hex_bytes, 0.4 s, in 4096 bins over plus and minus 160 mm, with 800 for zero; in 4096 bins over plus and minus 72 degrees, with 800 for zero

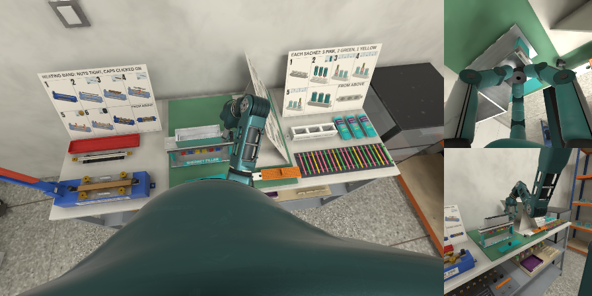R 31 660 416, -11 99 0, 49 5 -87, 18, tips 0 -17 151, 16 9 151, -14 8 151. Base. Head -7 62. Camera 823, 0 88 47, 100 0 0

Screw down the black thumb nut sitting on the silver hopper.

7F88027F27F27F4753DDA80073E85B90888D89471388688D800800800800800
